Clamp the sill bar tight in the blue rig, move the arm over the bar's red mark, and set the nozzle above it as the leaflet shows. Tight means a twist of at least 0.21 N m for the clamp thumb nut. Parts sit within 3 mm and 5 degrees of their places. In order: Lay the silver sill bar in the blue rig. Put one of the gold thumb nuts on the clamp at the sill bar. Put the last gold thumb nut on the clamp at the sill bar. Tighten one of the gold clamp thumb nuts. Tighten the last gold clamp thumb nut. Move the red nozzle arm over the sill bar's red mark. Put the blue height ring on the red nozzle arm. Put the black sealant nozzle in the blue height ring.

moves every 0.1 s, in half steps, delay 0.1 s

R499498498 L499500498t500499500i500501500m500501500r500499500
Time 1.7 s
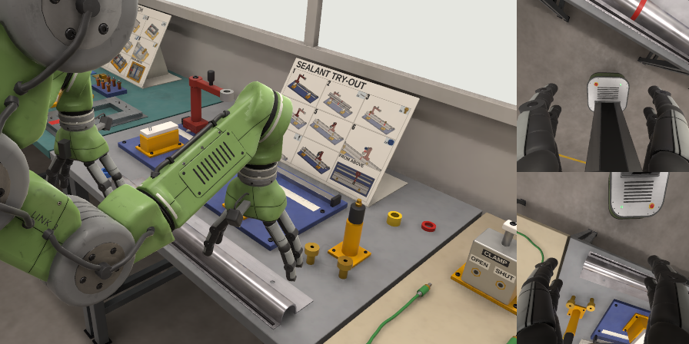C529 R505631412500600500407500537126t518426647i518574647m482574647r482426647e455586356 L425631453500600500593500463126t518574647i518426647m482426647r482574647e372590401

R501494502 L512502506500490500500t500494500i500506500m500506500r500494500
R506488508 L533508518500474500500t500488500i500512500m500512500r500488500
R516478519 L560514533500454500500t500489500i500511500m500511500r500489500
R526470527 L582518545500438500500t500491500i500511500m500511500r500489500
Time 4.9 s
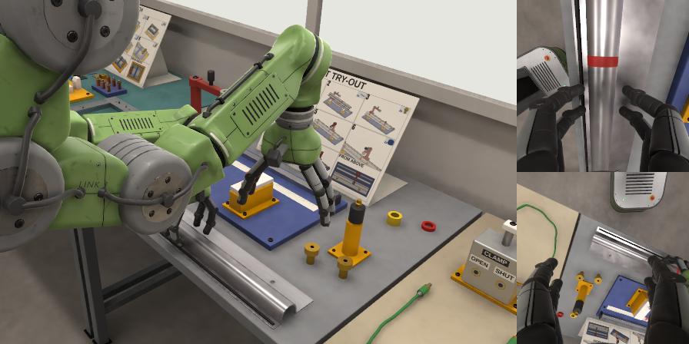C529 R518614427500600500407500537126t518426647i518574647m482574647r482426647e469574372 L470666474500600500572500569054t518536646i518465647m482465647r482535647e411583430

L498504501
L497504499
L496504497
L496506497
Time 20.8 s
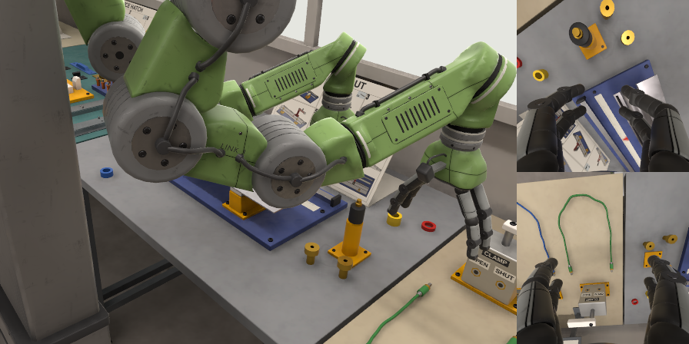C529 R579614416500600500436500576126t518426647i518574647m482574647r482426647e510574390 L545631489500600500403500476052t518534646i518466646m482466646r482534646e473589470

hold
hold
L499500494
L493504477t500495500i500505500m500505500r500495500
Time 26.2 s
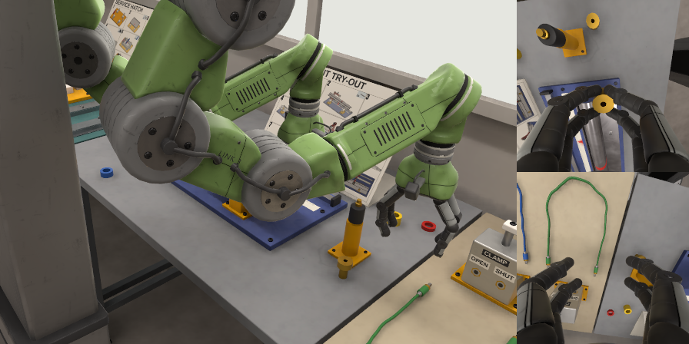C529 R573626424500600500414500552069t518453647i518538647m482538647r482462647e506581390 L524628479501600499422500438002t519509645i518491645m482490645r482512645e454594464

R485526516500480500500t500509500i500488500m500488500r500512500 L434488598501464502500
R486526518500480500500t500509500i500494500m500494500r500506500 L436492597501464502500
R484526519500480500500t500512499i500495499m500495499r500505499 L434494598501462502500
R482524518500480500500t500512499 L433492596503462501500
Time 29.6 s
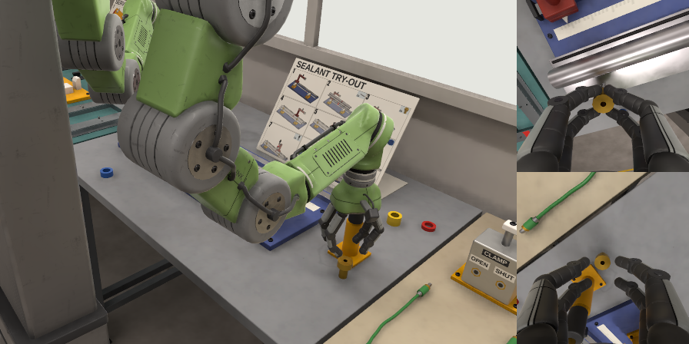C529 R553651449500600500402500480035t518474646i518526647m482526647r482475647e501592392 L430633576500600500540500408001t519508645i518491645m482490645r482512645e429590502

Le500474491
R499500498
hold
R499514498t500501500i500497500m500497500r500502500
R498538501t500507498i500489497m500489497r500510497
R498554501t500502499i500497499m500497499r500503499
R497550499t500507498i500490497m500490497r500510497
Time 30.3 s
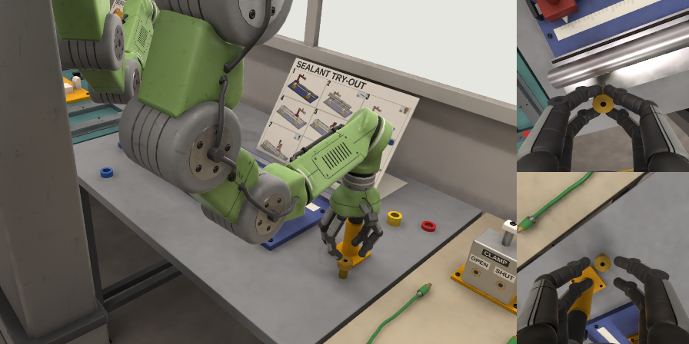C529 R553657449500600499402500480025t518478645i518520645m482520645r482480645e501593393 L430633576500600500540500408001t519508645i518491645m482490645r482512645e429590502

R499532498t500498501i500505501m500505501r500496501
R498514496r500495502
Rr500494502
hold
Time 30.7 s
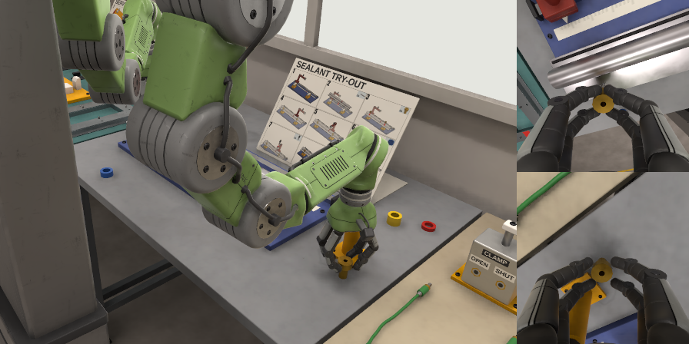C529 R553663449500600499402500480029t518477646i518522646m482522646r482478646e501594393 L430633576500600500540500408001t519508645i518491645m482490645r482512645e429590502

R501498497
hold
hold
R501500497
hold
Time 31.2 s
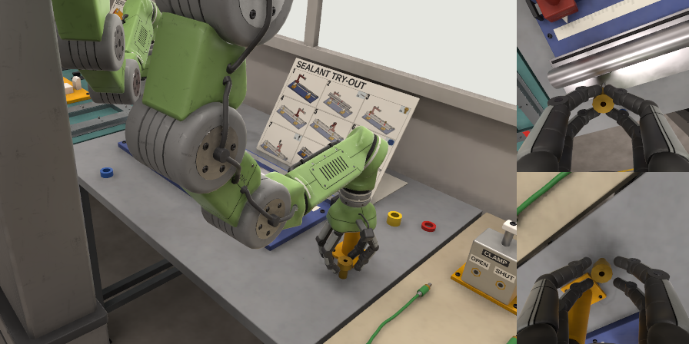C529 R553663449500600500402500480031t518477646i518524646m482524646r482477646e501594393 L430633576500600500540500408001t519508645i518491645m482490645r482512645e429590502

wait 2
R501498497t500505500i500496500m500496500r500505500
Rt500510500i500490500m500490500r500511500
Rt500511500i500489500m500489500r500511500
Rt500501500i500498500m500498500r500503499
R500500496t500503498i500494497m500495497r500506497
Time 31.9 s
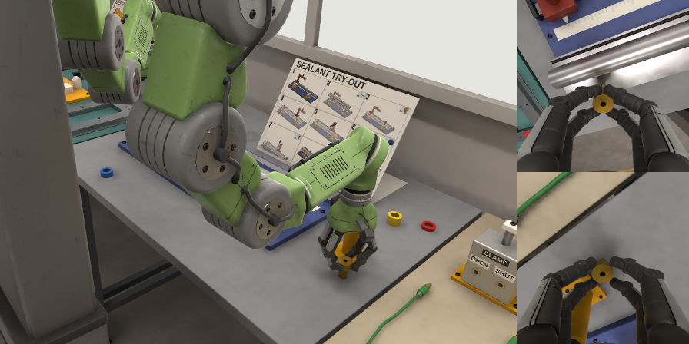C529 R553662449500600500402500480015t518485646i518516646m482516646r482485647e501594393 L430633576500600500540500408001t519508645i518491645m482490645r482512645e429590502

Rt500505498i500492497m500492497r500508497
Ri500494499m500494499r500506499
Ri500495499r500505499
Rt500504499i500494498m500495499r500506498
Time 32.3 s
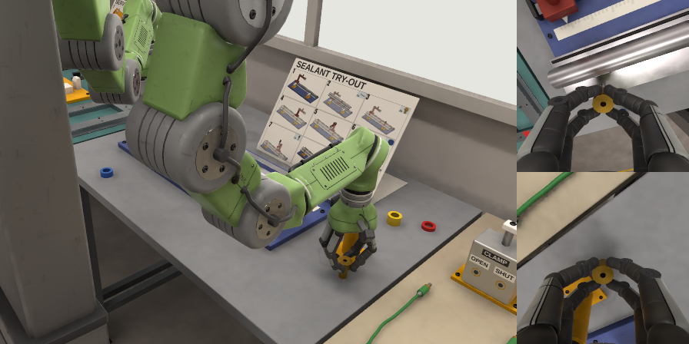C529 R554663449500600500402500480009t519488645i518513645m482512645r482490645e501594393 L430633576500600500540500408001t519508645i518491645m482490645r482512645e429590502

Rt500505498i500492497m500493497r500507497
Rr500507497
Rt500506498i500492497m500492497r500508497
R499482498i500491497
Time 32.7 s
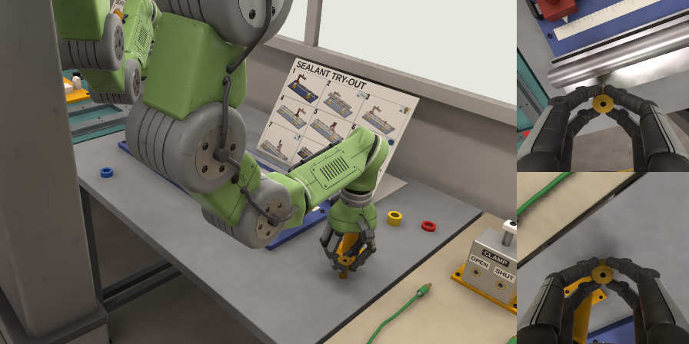C529 R554663449500600500402500480007t519488645i518512645m482511645r482490645e501594393 L430633576500600500540500408001t519508645i518491645m482490645r482512645e429590502

R499456498r500508497
R498432501t500506497i500490496m500491496r500509496
R498420501t499507497i500490496r500510496
R495410507t499508497i500488495m500490496r500511495
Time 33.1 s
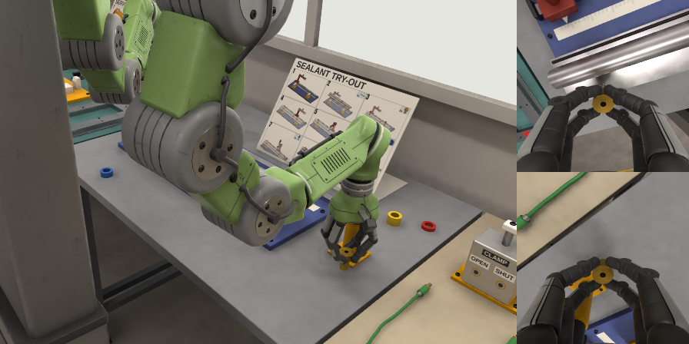C529 R553655449500600500402500480006t519489646i518511645m482510645r482490645e501592392 L430633576500600500540500408001t519508645i518491645m482490645r482512645e429590502

R487398515
R469406533501492502500
R445428553499478503500i500489495
R427456570498456501500
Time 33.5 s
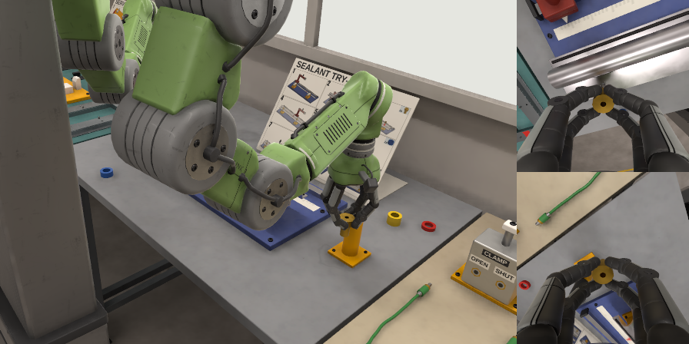C529 R549634455501600500403501476005t519489646i518511645m482510645r482491645e501585395 L430633576500600500540500408001t519508645i518491645m482490645r482512645e429590502

R421478580498430501500
R417490582501412502500
R418492579501406502500
R416496578501404502500
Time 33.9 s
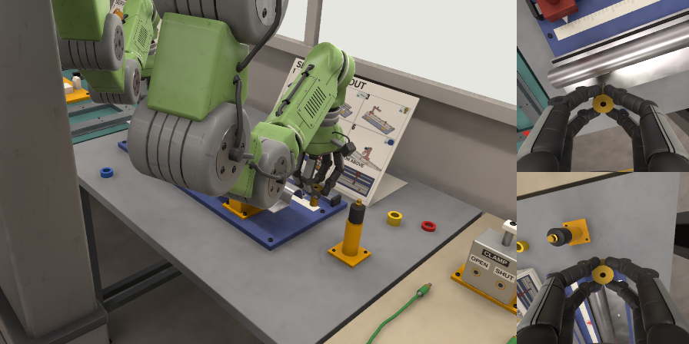C529 R532630471501600499427500431005t519489646i518511645m482510645r482491645e501584404 L430633576500600500540500408001t519508645i518491645m482490645r482512645e429590502

R416502580501404502500
R415504581501404502500
R413502582501406502500
R418500575501414502500
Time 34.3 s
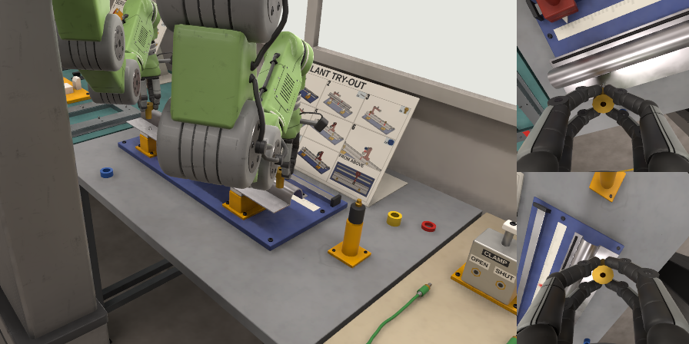C529 R515630488501600499487499401005t519489646i518511645m482510645r482491645e499584417 L430633576500600500540500408001t519508645i518491645m482490645r482512645e429590501

R431502564504426503500
R447506547504448503500
R465510533503476501500
R479508517
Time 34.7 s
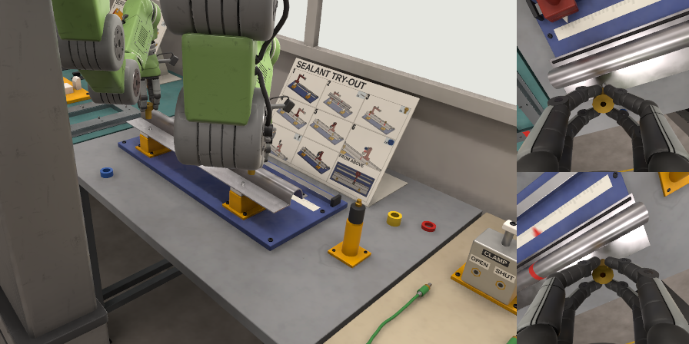C529 R502632501500600499533499405005t519489646i518511645m482510645r482491645e496582426 L430633576500600500540500408001t519508645i518491645m482490645r482512645e429590501

R491504504
hold
hold
hold
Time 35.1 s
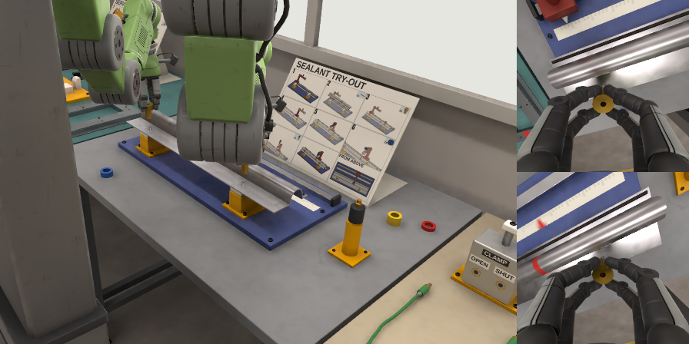C529 R500633503500600500533499406005t519489646i518511645m482510645r482491645e495582427 L430633576500600500540500408001t519508645i518491645m482490645r482512645e429590501

R499512498 L500512496
R498526496 L502526495
R498528496 L502530495
R499520498 L503524496502500499500
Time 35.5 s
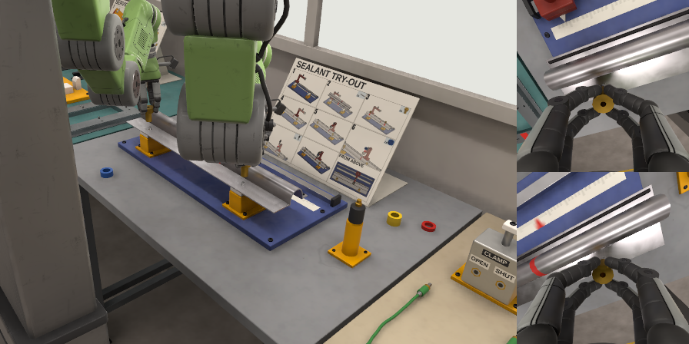C529 R500636503500600500533499406005t519489646i518511645m482510645r482491645e495583427 L430636576500600499540499408001t519508645i518491645m482490645r482512645e429591501

R499516498 L503518496
R498512496 L503512496
hold
hold
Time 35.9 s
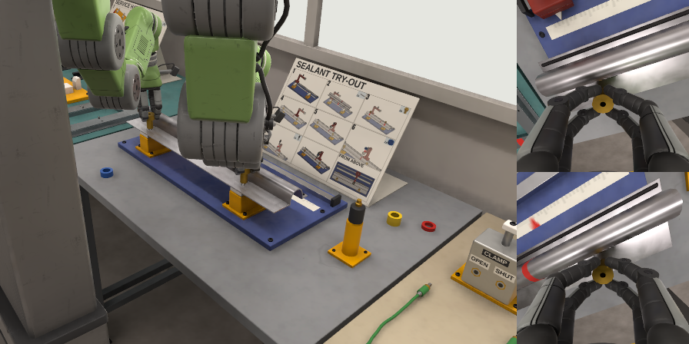C529 R500639504500600500533500406005t519489646i518511645m482510645r482491645e495584426 L431641576500600500540500408001t519508645i518491645m482490645r482512645e430592500

hold
R500498496
R500494496
R498494496
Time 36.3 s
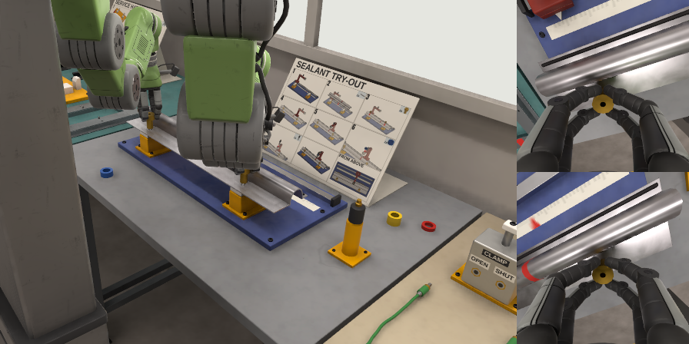C529 R500639503500600500533500406005t519489646i518511645m482510645r482491645e495585426 L431641576500600500540500408001t519508644i518491645m482490645r482511645e430592500

hold
hold
R501500497
R499502498
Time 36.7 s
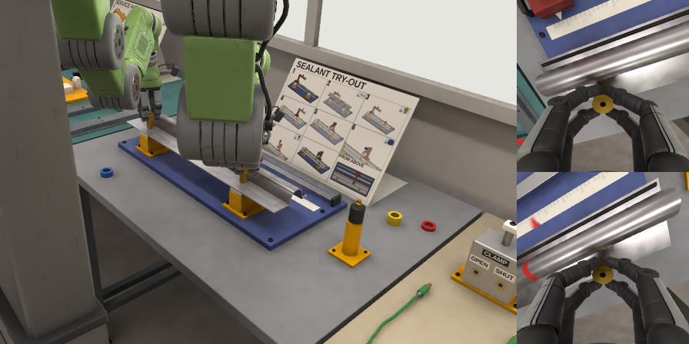C529 R499639503500600500533500406005t519489646i518511645m482510645r482491645e495584426 L431641576500600500540500408001t519508644i518491645m482490645r482511645e430592500

R499504498
R499504498
hold
Ri501489495m501489495r501509496
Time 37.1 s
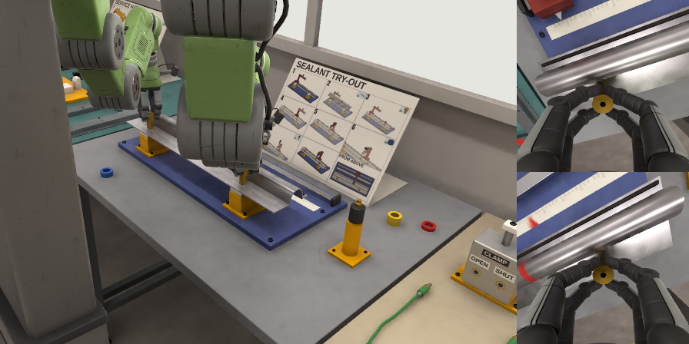C529 R499640503500600500533499406005t519490645i518511645m482510645r482492644e495585426 L431641576500600500540500408001t519508644i518491645m482490645r482511645e430592500

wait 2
R501498497500516500500t499508496i501487495m501488495r501510496 L501500497500516500500i500511495m500512495r500488495
R501498497500538500500m501488495 L501500497500538500500t499494497r500487495
R501498497500570500500m501488495r501511496e501502502 L503498496500570500500
R501498497500596500500m501488495r501511496 L502498495500596500500
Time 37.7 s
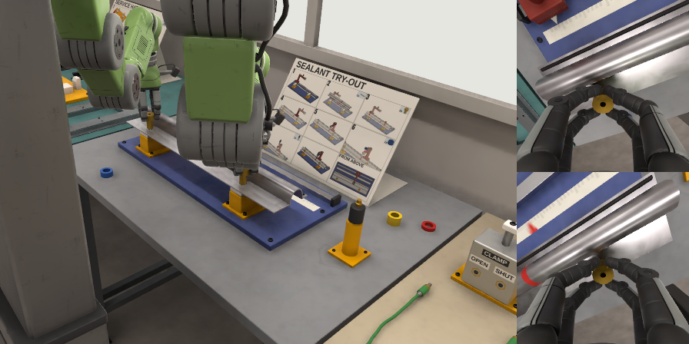C529 R499640503500600499515499401004t519490645i518510645m482510645r482491645e495585426 L431641576500600500523500403001t519507644i518491645m482490645r482511645e430592500

R501498497502608499500 L500498496500610500500
R501498497502612499500 L501498497500614500500
R501498497500612500500 L501498497500614500500
R501500497500612500500 L501498497500612500500
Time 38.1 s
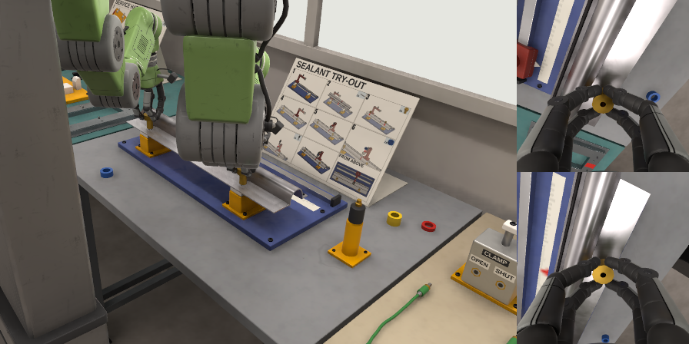C529 R499640503500600500450500413005t519490645i518510645m482510645r482492645e495584426 L431641576500600500456500410001t519507644i518491645m482490645r482512645e430591500

R501498497500614500500 L501498497500614500500
R501498497500614500500 L501498497500614500500
R501498497500612500500 L501498497500612500500
R501498497500612500500 L501498497499612498500
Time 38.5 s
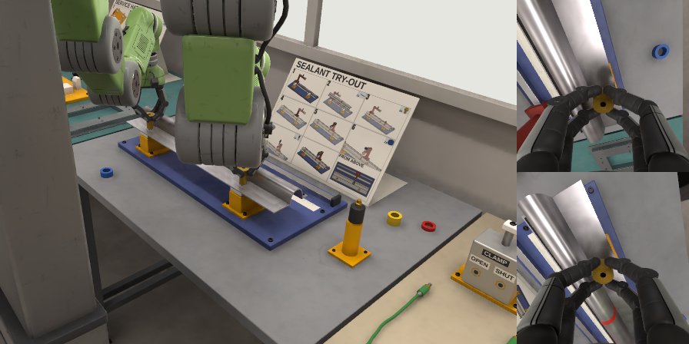C529 R499640503500600500401500486005t519490645i518510645m482510645r482492645e495580426 L431641576500600499402500480001t519508644i518491645m482490645r482512645e430590499

R498498496500612500500 L502498499499612498500
R498498496500612500500 L501498497500612500500
R498500496500612500500 L501498497502614499500
R500500496501612502500 L501498497502612499500
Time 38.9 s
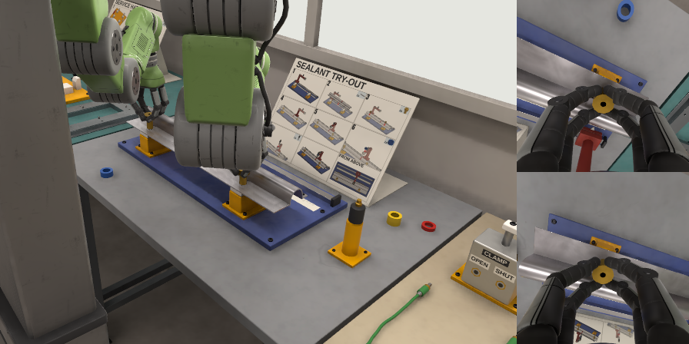C529 R499640503500600500416500554004t519489645i518510645m482510645r482492645e495578426 L431641576500600499412500548001t519508644i518491645m482491645r482512645e430588499

R500498496500612500500e500496500 L502498499500612500500
R498498496500612500500 L502498499500612500500
R499498498500612500500 L504498498500612500500
R498498496500614500500 L504496498500614500500
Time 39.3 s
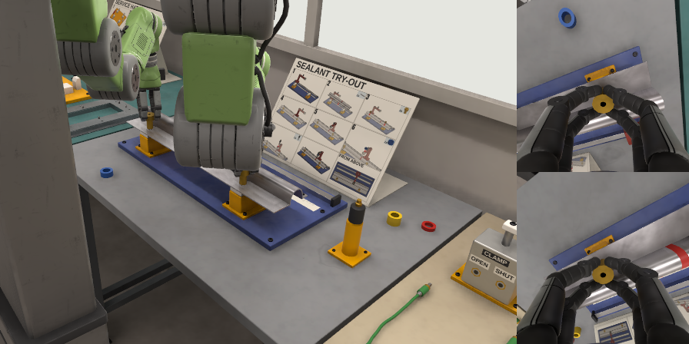C529 R499640503500600500491500600004t518489645i518510645m482510645r482492645e495576426 L431641576500600499484501599001t519508644i518491645m482491645r482512645e430586499

R498496496500612500500 L504496498500612500500
R499496498502612499500 L504496498502612499500
R499496498502612499500 L504496498502614499500
R499496498503612501500 L503496496500614500500
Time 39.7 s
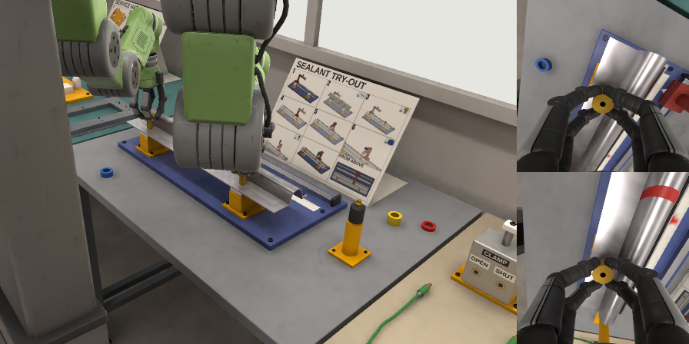C529 R499640503500600499558500582004t518489645i518510645m482510645r482492645e495573426 L431641576499600500552500586001t519507644i518491645m482490645r482511645e430585499

R499494498501614502500 L503494496500612500500
R499494498500614500500 L503494496500612500500
R499492498500612500500 L503494496500612500500
R501492497502612499500 L503492496502612499500
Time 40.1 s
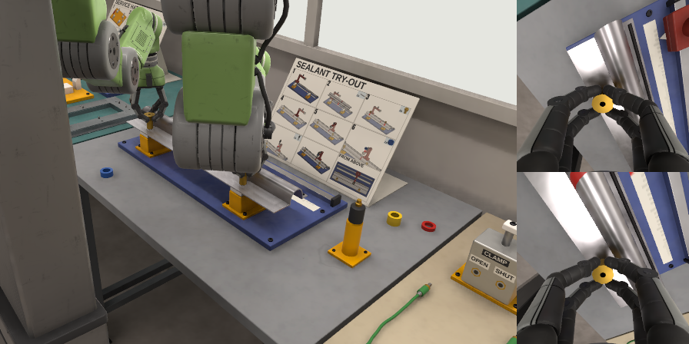C529 R499640503500600499600500504004t518489645i518510645m482510645r482492645e495569426 L431641576499600500599501511000t519507644i518490645m482490645r482511645e430582498

R501492497502612499500e499490503 L503492496501612497500
R501492497502604499500 L503492496499606498500
R501494497502568499500 L501492497500568500500
L501492497502526499500
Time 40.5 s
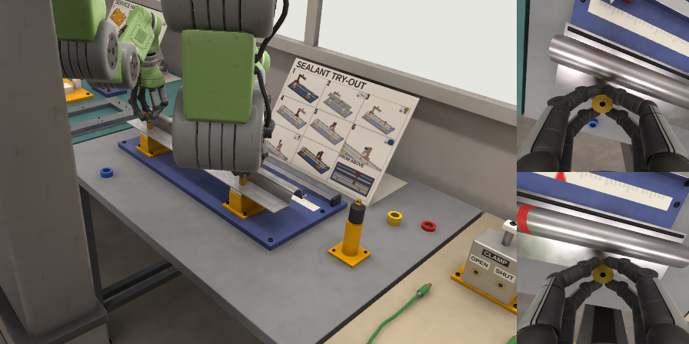C529 R499640503500600500576500435004t518489645i518510645m482510645r482492645e495567426 L431641576500600499580500440000t519507644i518490645m482490645r482511645e430579498

R501492497500504500500
R501492497500500500500
hold
R500498496 L500496496500500500500
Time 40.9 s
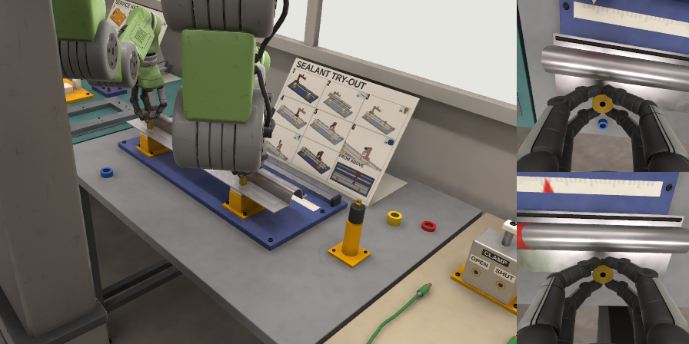C529 R499640503500600499572500431004t518489645i518510645m482510645r482492645e495567426 L431641576500600500577500436000t519507644i518490645m482490645r482511645e430579498

hold
R500496496
hold
R500498496 L500496496500500500500
hold
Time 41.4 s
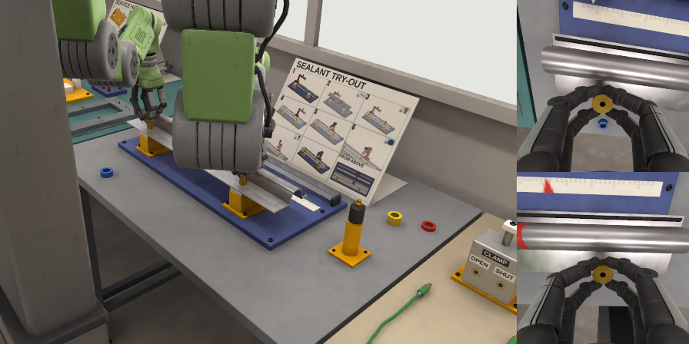C529 R499640503500600500572500431004t518489645i518510645m482510645r482492645e495567426 L431641576500600499576499435000t519507644i518490645m482490645r482511645e430579498

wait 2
R500496496i501489495m501488495r501511495
R500494496t500504499i500494498m500494498r500505498 L501492497502496499500t499497499i500509496m500509496r500490496
R501490497500498500500t500499500i500500501m500501500r500500501 L501488497503494501500t499505501i500500499m500500499r500499499
R499490498500492500500i500501500r500499500 L501488497503490501500t499512502i500491501m500491501r500508501
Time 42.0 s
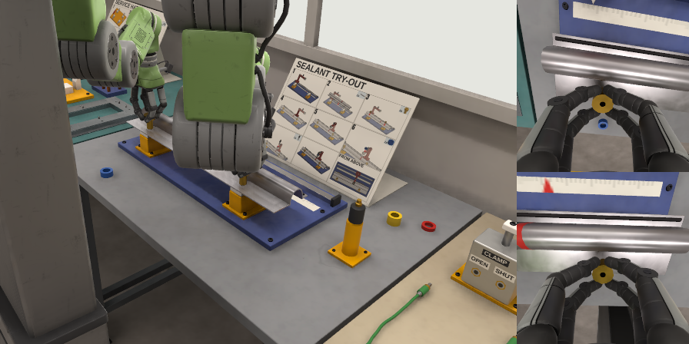C529 R499640503500600499573500431006t519488646i518511646m482511646r482491646e495567426 L431641576500600500577500436002t519508645i518490645m482489645r482512646e430579498

R499490498502486499500t500499499i500501499m500502499r500499499 L501488497502484499500t500513502i500489501m500489501r500510501
R501494497502472499500t500498500i500501499r500498499 L501490497500470500500t500511501i500489501m500490501r500510501
R500498496500454500500t500497500i500502499m500502500r500497499 L500498496500452500500t500504501i500494501m500493501r500505501
R501502497498426501500t500492501i500508500m500508501r500491500 L501500497500426500500t500501500i500498500m500498500
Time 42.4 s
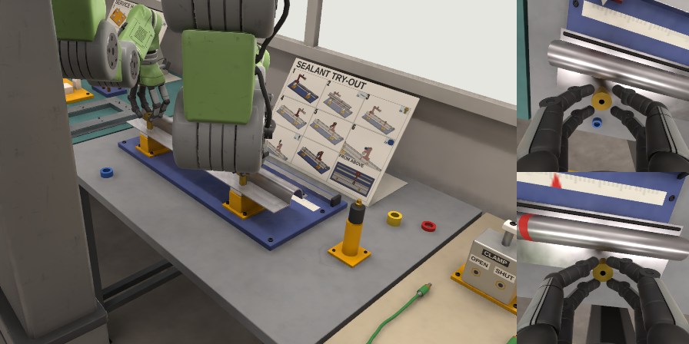C529 R499639503500600500585500447011t519486646i518514646m482513645r482487646e495567426 L431639576500600500589500454028t518522647i518478646m482478646r482522647e430580498

R499502498500402500500t500492500i500509500m500509501r500489500 L499500498500402500500
R501500497500390500500t500495501i500506501m500506501r500493501 L500498500500390500500i500501500m500501500
R500498496500386500500 L499498498500388500500m500501500
R500498496500388500500 L498498496500388500500
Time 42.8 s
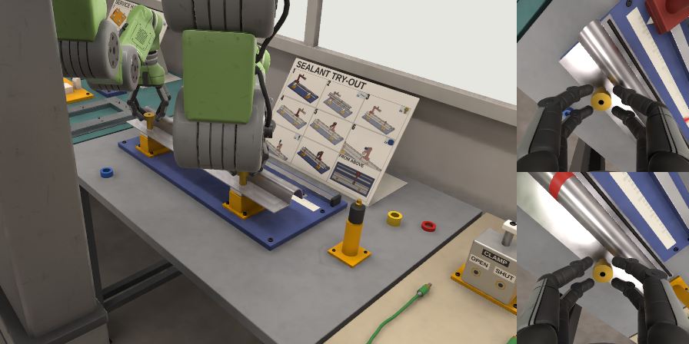C529 R499639503500600500600500509027t519479646i518521646m482521646r482478646e495569426 L431640576500600500599500516027t519522646i518478646m482478646r482522647e430582498

R500498496500388500500 L500498496500388500500
R500498496500388500500e501520502 L501496497501388502500e502504504
R501498497500388500500 L501498497501388502500
R499500498500388500500 L498498496500388500500
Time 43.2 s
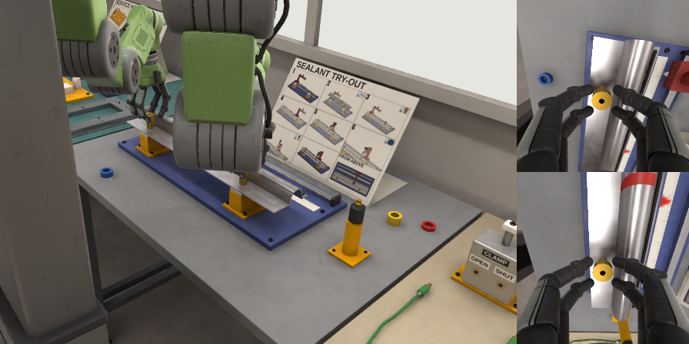C529 R499639503500600500554500584027t519479647i518522647m482521646r482478647e495573425 L431640576499600500548500588027t519522646i518479646m482478646r482522647e430584499

R499498498500388500500 L499498498500388500500
R498500496500388500500 L499500498500388500500
R500500496500388500500 L501498497500388500500
R501498497500388500500 L500498496500388500500
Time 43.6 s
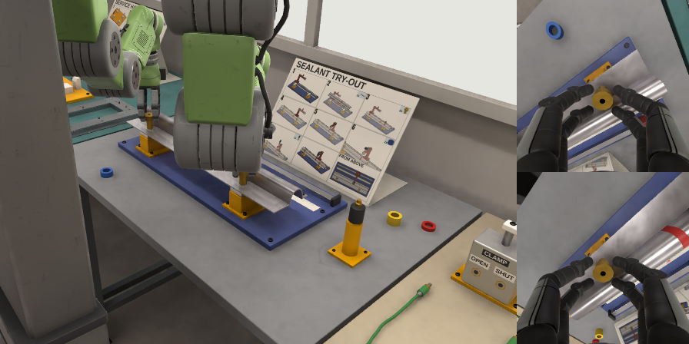C529 R499639503500600500486500599027t519479647i518522647m482521646r482478647e495575425 L431640576500600500479500598027t519522646i518479646m482478646r482522647e430585499

R499498498500388500500 L498498496500388500500
R499500498500388500500 L499498498500388500500
R499500498500388500500 L499500498500388500500
R501500497500388500500 L498500496500388500500
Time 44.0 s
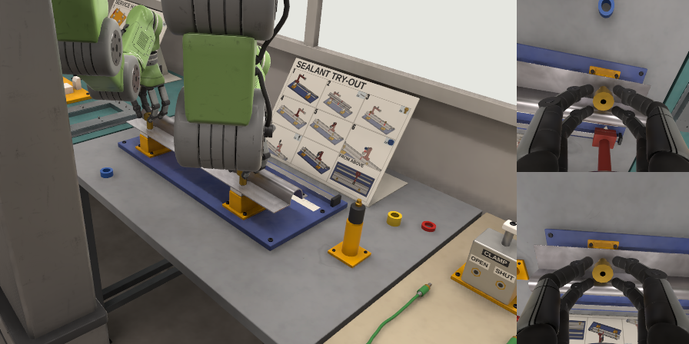C529 R499639503500600500419500559027t519479647i518522647m482521646r482478647e495577425 L431640576500600499415500553027t519522646i518479646m482478646r482522647e430587499

R500500496500388500500 L498498496500388500500
R498500496500386500500 L500496496500386500500
R498500496500386500500e500518504 L500496496500388500500e499502503
R501498497500388500500 L501496497500388500500
